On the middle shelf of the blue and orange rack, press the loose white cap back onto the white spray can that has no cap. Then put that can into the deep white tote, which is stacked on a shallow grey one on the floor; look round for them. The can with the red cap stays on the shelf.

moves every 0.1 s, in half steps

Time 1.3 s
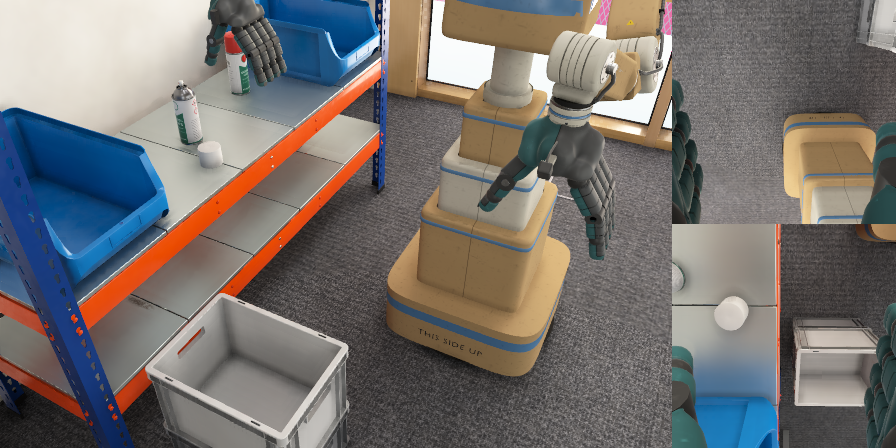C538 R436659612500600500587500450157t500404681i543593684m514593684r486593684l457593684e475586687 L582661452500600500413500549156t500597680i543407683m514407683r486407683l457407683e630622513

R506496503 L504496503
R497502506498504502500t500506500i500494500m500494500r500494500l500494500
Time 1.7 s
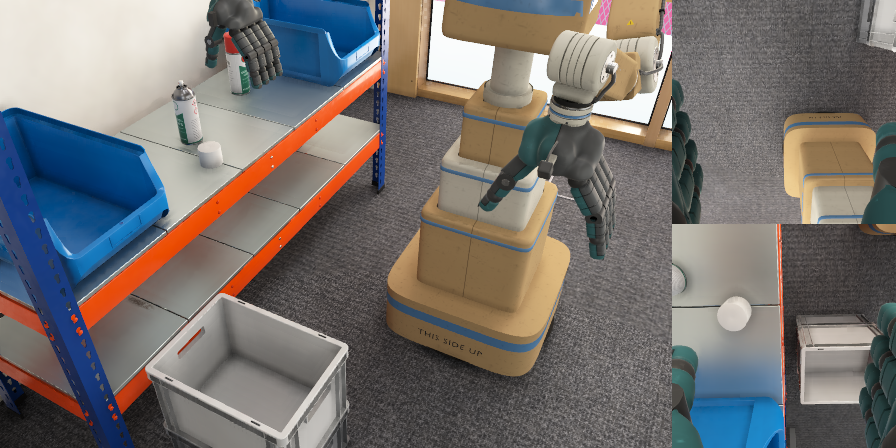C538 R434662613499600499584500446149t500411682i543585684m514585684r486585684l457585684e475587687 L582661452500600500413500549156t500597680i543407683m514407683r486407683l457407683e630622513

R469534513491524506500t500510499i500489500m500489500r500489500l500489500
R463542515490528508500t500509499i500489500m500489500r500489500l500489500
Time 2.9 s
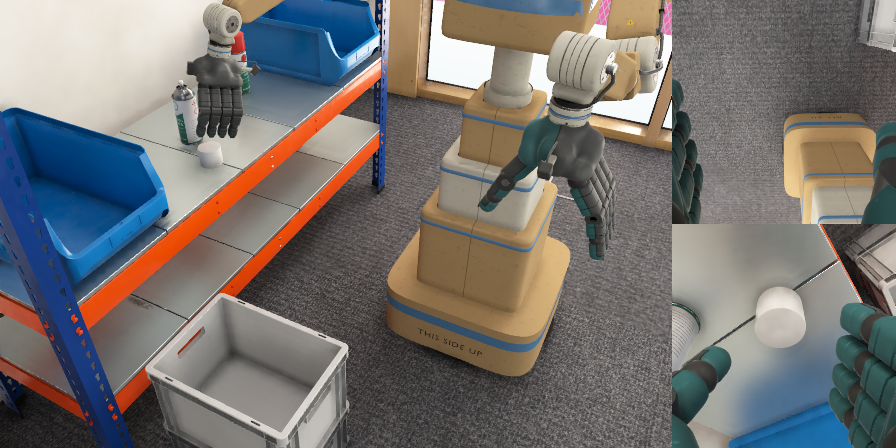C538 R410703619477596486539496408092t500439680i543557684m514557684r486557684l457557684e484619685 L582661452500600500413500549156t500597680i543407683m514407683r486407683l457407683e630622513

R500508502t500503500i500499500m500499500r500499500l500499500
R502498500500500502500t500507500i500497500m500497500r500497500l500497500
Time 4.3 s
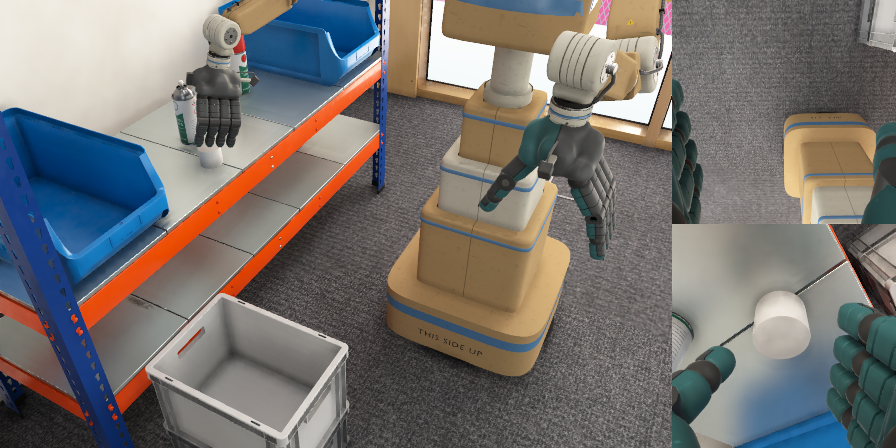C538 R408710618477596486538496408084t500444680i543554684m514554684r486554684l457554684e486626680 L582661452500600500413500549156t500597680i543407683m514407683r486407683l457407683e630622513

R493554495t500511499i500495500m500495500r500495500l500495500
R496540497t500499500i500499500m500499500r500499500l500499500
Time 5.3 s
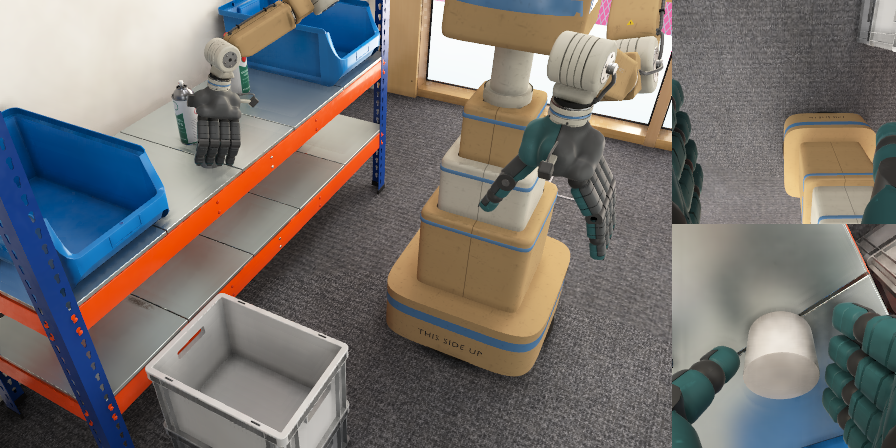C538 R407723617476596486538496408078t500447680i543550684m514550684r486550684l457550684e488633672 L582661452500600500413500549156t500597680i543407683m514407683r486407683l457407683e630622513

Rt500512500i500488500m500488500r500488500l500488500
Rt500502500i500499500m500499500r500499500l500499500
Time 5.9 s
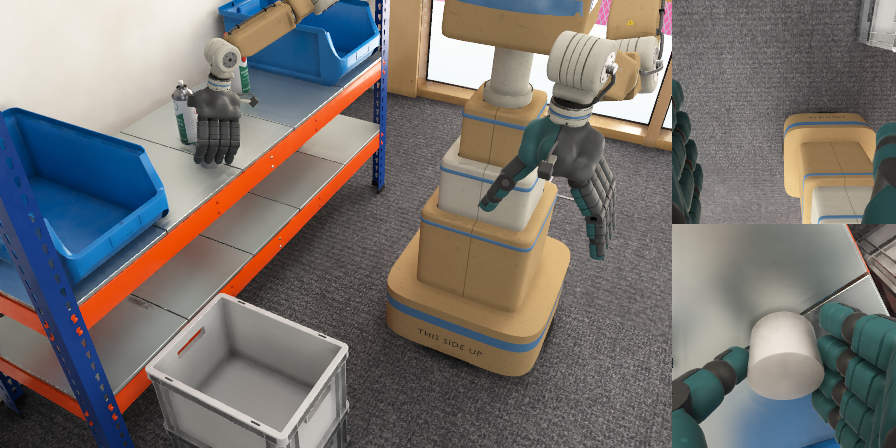C538 R407723617476596486538496408054t500459679i543539683m514539683r486539683l457539683e488633672 L582661452500600500413500549156t500597680i543407683m514407683r486407683l457407683e630622513

Rt500527492i500487497m500486497r500487497l500487497
hold
hold
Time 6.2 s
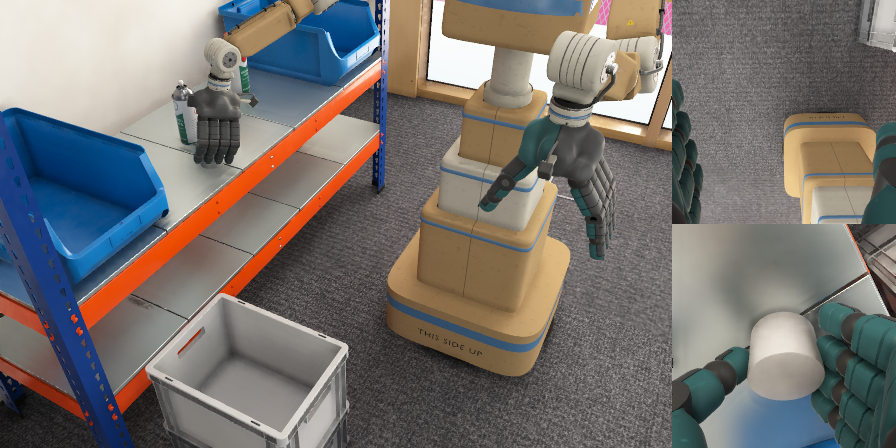C538 R407723617476596486538496408053t500460679i543539683m514539683r486539683l457538683e488633672 L582661452500600500413500549156t500597680i543407683m514407683r486407683l457407683e630622513

R502474500
R502450500
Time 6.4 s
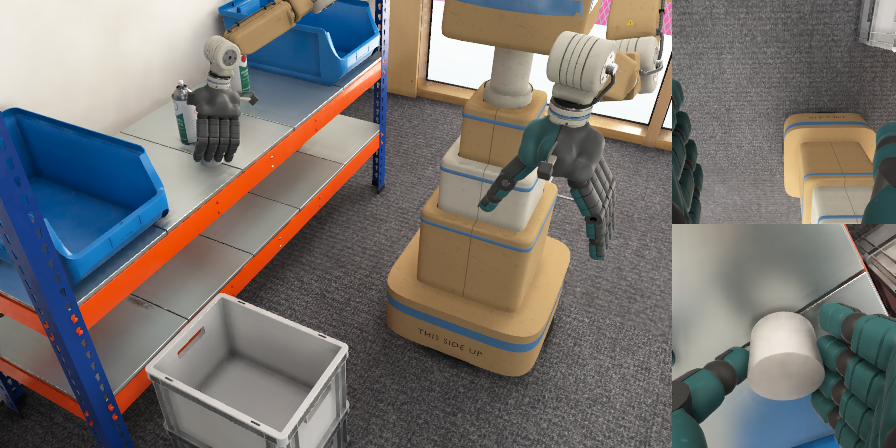C538 R407720617476596486538496408053t500460679i543538683m514539683r486539683l457538683e488633673 L582661452500600500413500549156t500597680i543407683m514407683r486407683l457407683e630622513

R502422502500498500500
R503404505
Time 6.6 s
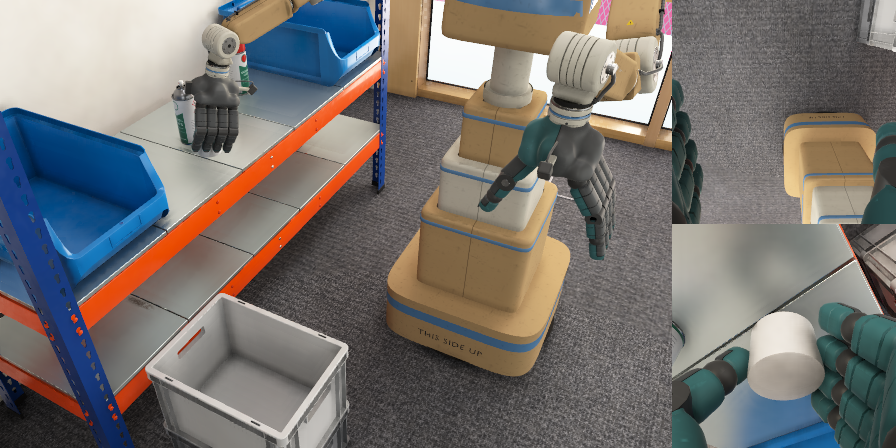C538 R407711617476596486539496408053t500460679i543538683m514539683r486539683l457538683e486629677 L582661452500600500413500549156t500597680i543407683m514407683r486407683l457407683e630622513

R499392504500496500500
R497390508498492500500
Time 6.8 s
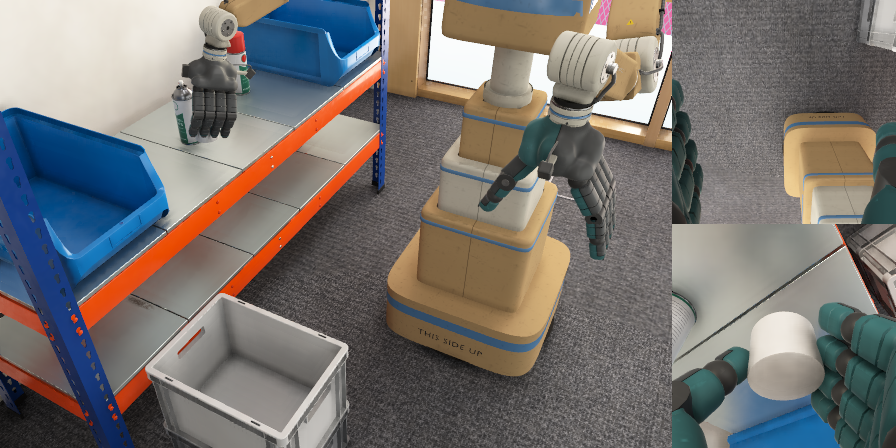C538 R407700618476596485541496409053t500460679i543538683m514539683r486539683l457538683e484621682 L582661452500600500413500549156t500597680i543407683m514407683r486407683l457407683e630622513

R493390515498490498500
R487392524498488498500
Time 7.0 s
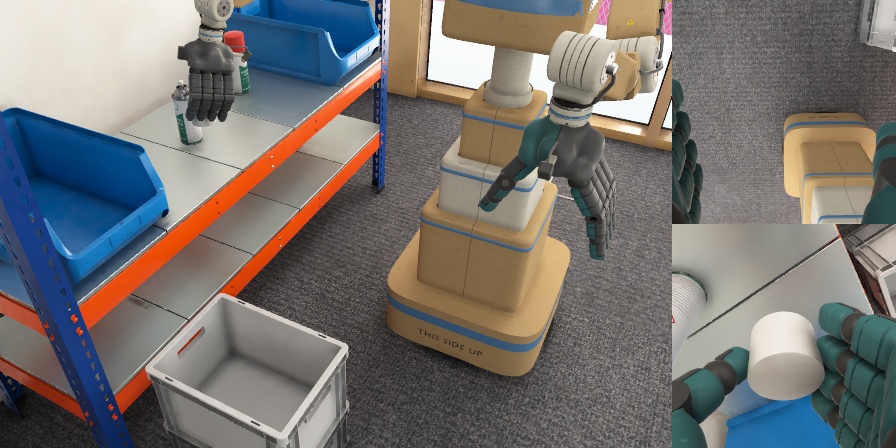C538 R406691619477596484543496410053t500460679i543538683m514539683r486539683l457538683e481611686 L582661452500600500413500549156t500597680i543407683m514407683r486407683l457407683e630622513

R479402539498484498500
R467414557498482500500
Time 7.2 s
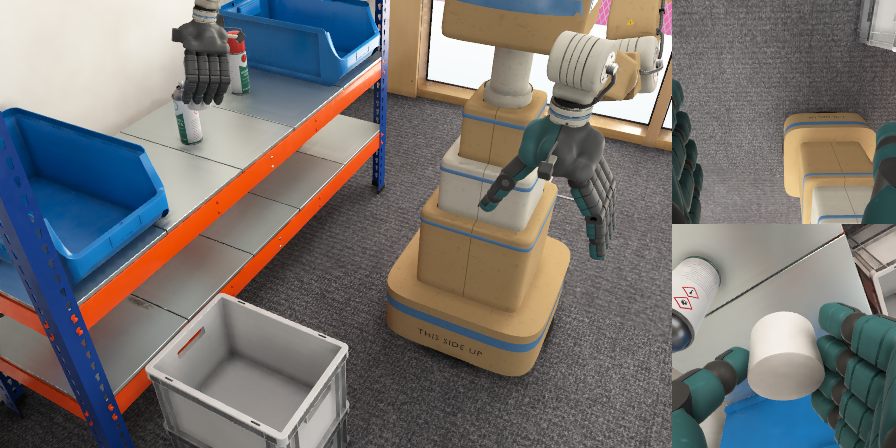C538 R403679624479596482550495414053t500460679i543538683m514539683r486539683l457538683e479600690 L582661452500600500413500549156t500597680i543407683m514407683r486407683l457407683e630622513

R456438575498486500500
R452460587498488500500
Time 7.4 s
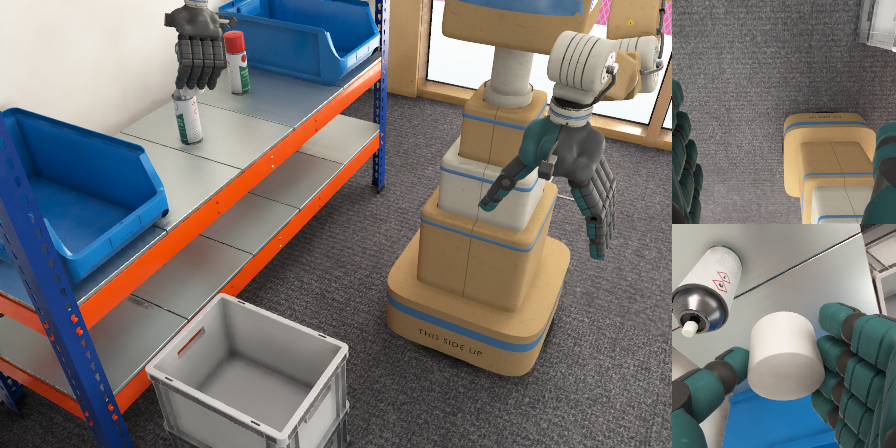C538 R399674630479596481554495416053t500460679i543538683m514539683r486539683l457538683e478590692 L582661452500600500413500549156t500597680i543407683m514407683r486407683l457407683e630622513

R451482591500492500500
R452492585500496500500
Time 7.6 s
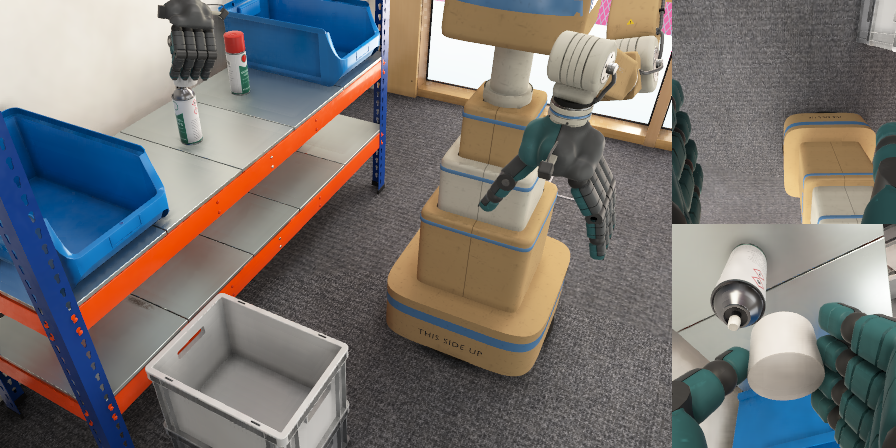C538 R391672642481596480557494418053t500460679i543538683m514539683r486539683l457538683e478588692 L582661452500600500413500549156t500597680i543407683m514407683r486407683l457407683e630622513

R465500567500498500500
R480500545
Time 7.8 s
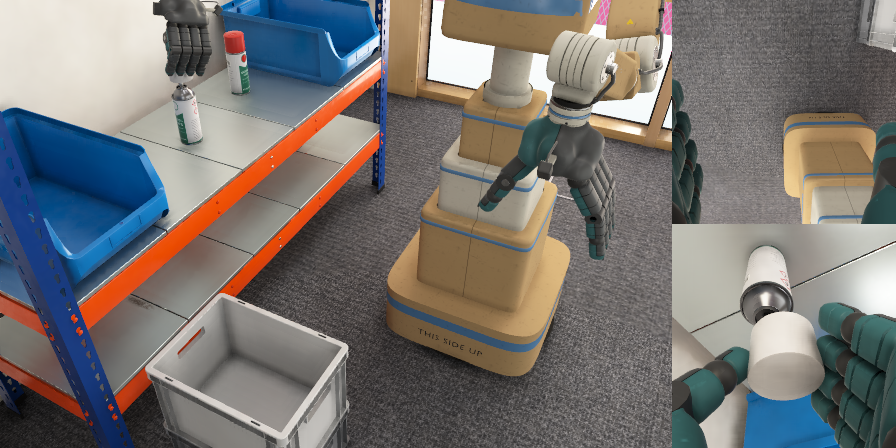C538 R388673648482596479558493419053t500460679i543538683m514539683r486539683l457538683e477591690 L582661452500600500413500549156t500597680i543407683m514407683r486407683l457407683e630622513

R494498523
hold
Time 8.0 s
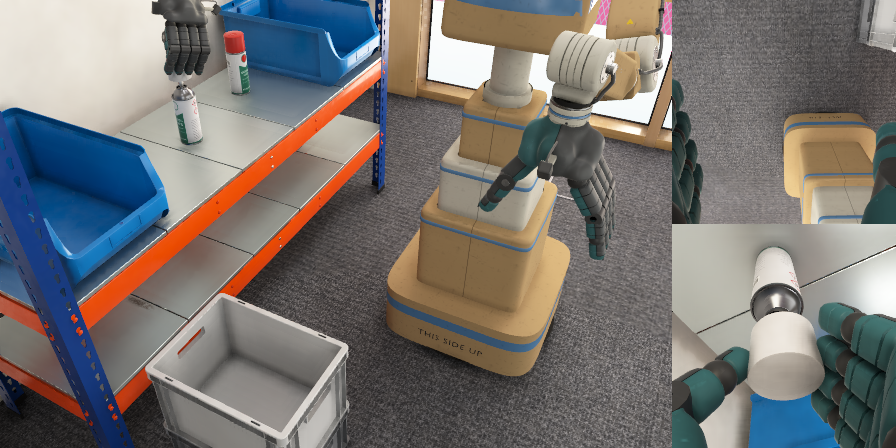C538 R387673650481596479558493419053t500460679i543538683m514539683r486539683l457538683e477591690 L582661452500600500413500549156t500597680i543407683m514407683r486407683l457407683e630622513

hold
hold
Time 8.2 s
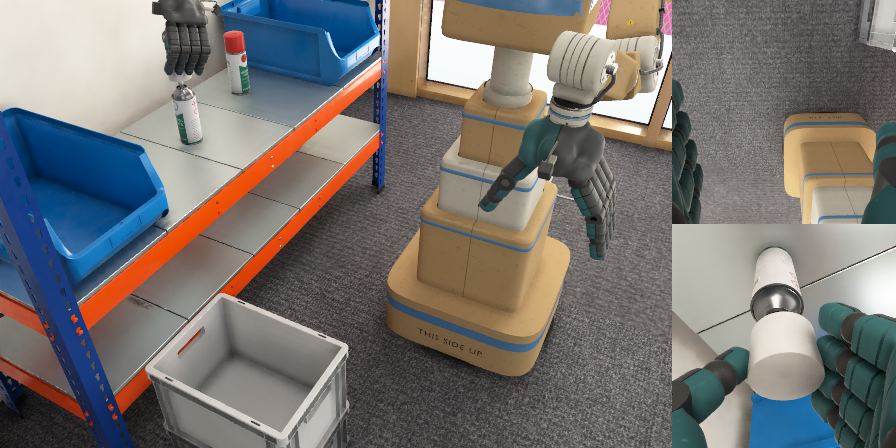C538 R387673650481596479557494418053t500460679i543538683m514539683r486539683l457538683e477591690 L582661452500600500413500549156t500597680i543407683m514407683r486407683l457407683e630622513

R504494503
hold
R504504503
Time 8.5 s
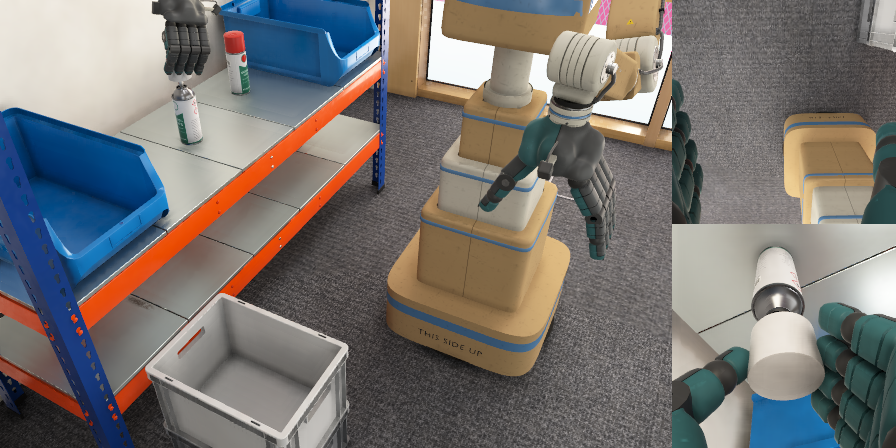C538 R387673650481596479557494418053t500460679i543538683m514539683r486539683l457538683e477591690 L582661452500600500413500549156t500597680i543407683m514407683r486407683l457407683e630622513

R501518504
R499530504
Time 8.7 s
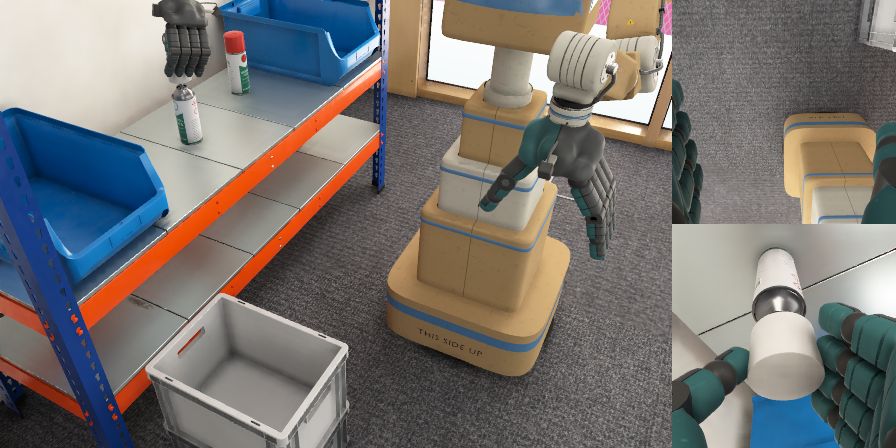C538 R386675650481596480557494418053t500460679i543538683m514539683r486539683l457538683e477594689 L582661452500600500413500549156t500597680i543407683m514407683r486407683l457407683e630622513

R499534504
R504532503
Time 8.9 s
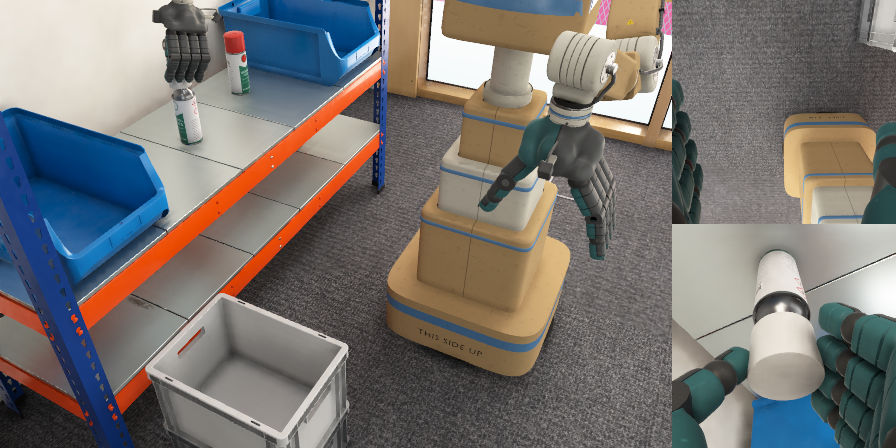C538 R386680651481596479557494418053t500460679i543538683m514539683r486539683l457538683e477598687 L582661452500600500413500549156t500597680i543407683m514407683r486407683l457407683e630622513

R506528503
R504524501
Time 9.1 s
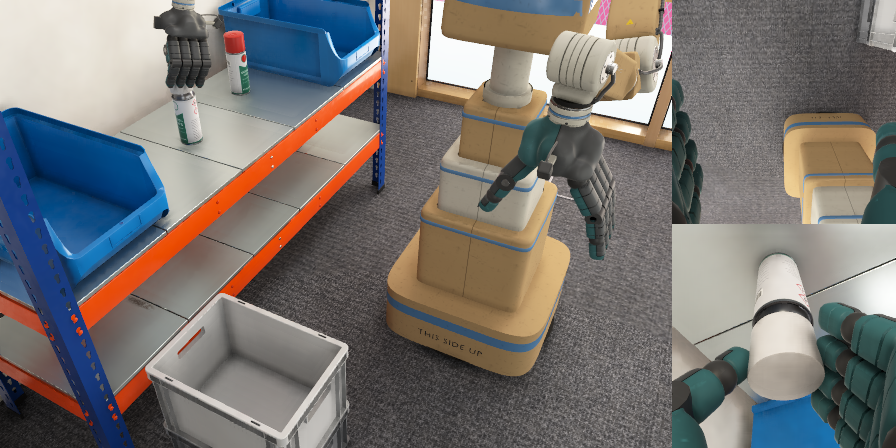C538 R386684651481596479557494418053t500460679i543538683m514539683r486539683l457538683e477601686 L582661452500600500413500549156t500597680i543407683m514407683r486407683l457407683e630622513

R504520501
R506516501
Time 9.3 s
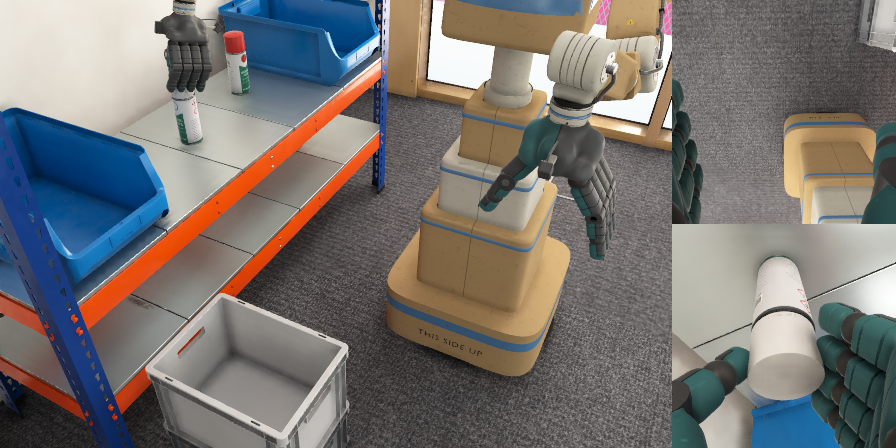C538 R386686651481596479557494418053t500460679i543539683m514539683r486539683l457538683e477603685 L582661452500600500413500549156t500597680i543407683m514407683r486407683l457407683e630622513

R506516503
R504520503
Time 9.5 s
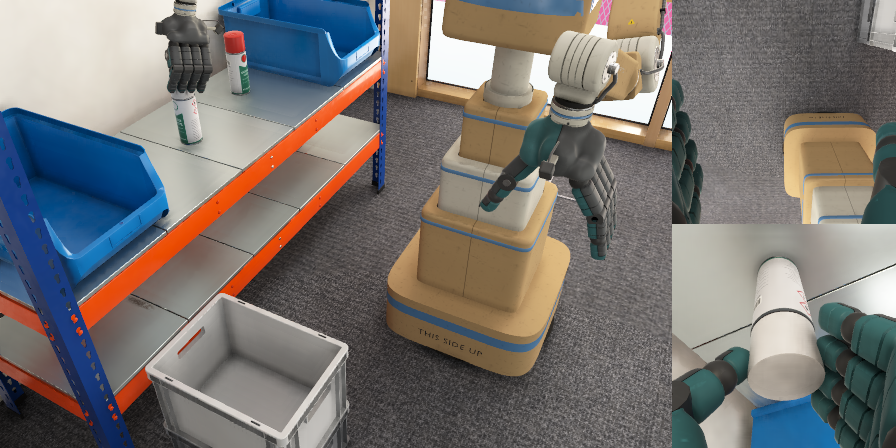C538 R386687651481596479558494418053t500460679i543538683m514539683r486538683l457538683e477604684 L583661452500600500413500549156t500597680i543407683m514407683r486407683l457407683e630622513

hold
R504512503
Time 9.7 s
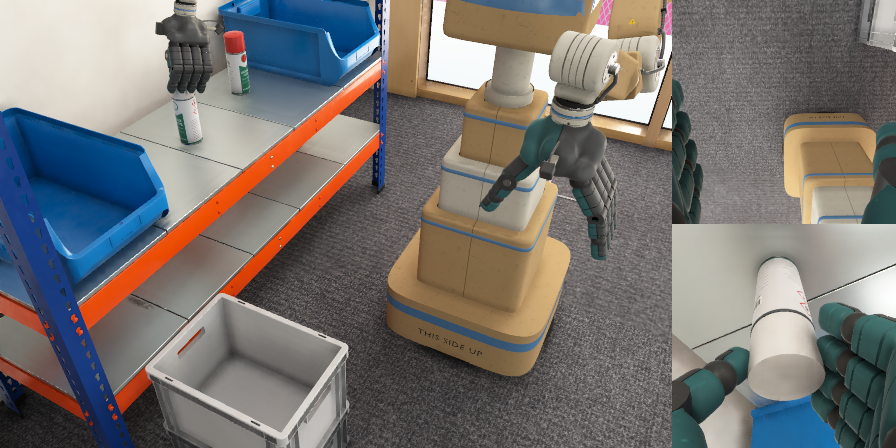C538 R386687651481596479558494418053t500460679i543539683m514539683r486539683l457538683e477604683 L583661452500600500413500549156t500597680i543407683m514407683r486407683l457407683e630622513

R504498503
R504484503
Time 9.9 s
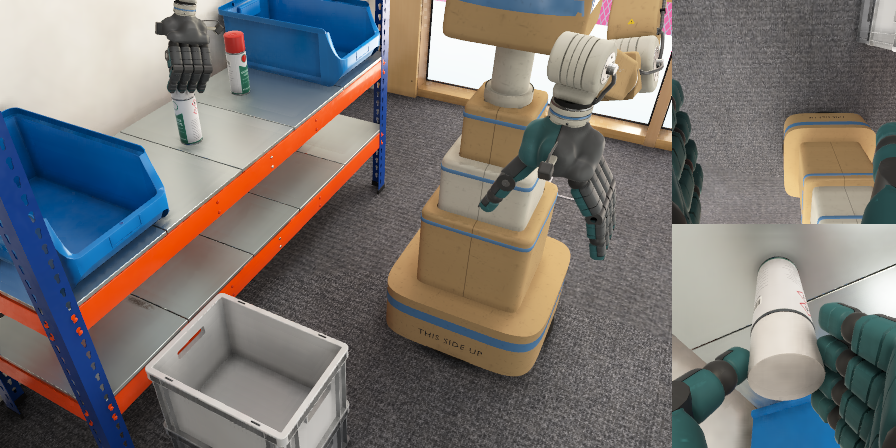C538 R386687651481596479557493418053t500460679i543539683m514539683r486539683l457539683e477604684 L582661452500600500413500549156t500597680i543407683m514407683r486407683l457407683e630622513

R504468501
R504454501
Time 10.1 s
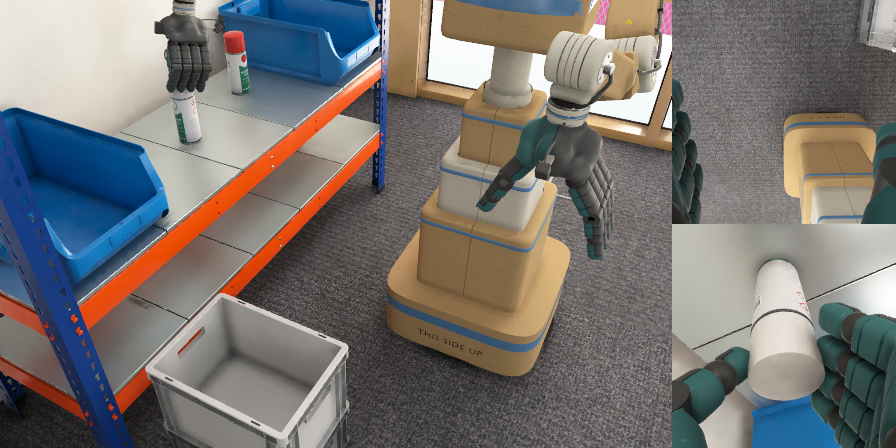C538 R385685651482596479557494418053t500460679i543539683m514539683r486539683l457538683e477602686 L581661452500600500413500549156t500597680i543407683m514407683r486407683l457407683e630622513

R506452501
R508466501
